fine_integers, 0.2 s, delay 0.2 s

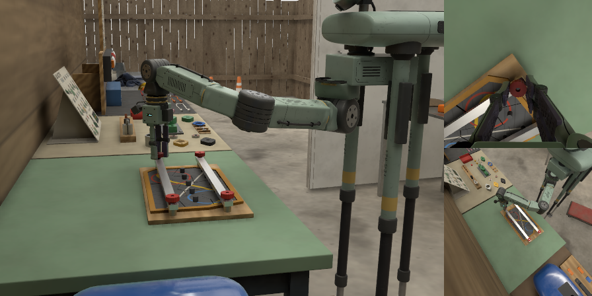R 758 -85 64, 0 0 -100, -58 -81 0, 30. Base. Camera 864 1446 428, -19 -96 -22, -98 19 0
75786,-8514,6367,29915,-9556,74,2954,0,0,0

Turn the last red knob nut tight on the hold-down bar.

75686,-8505,6267,30571,-7185,-66,4373,7,3,1
